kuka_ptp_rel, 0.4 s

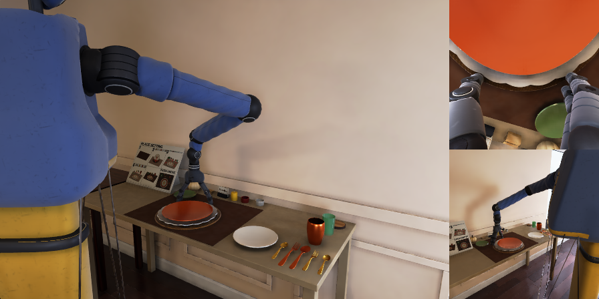R joints 66 57 -94 95 -65 -16 51, 684 -429 37, 1 1 -100, 27 96 1, 152, tips 0 -93 176, 15 92 177, -15 91 178. Torso joints 869. Base. Camera -981 -546 676, 98 -3 -21, -3 -100 0

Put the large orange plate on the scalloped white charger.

PTP_REL {A1 1.88, A2 1.96, A3 0.95, A4 2.40, A5 -2.62, A6 0.97, A7 -1.32}
GRIP(137.7)
SET_thumb({thumb_x 0.0, thumb_y 15.2, thumb_z 0.1})
SET_middle({middle_x 0.0, middle_y -17.0, middle_z 0.8})
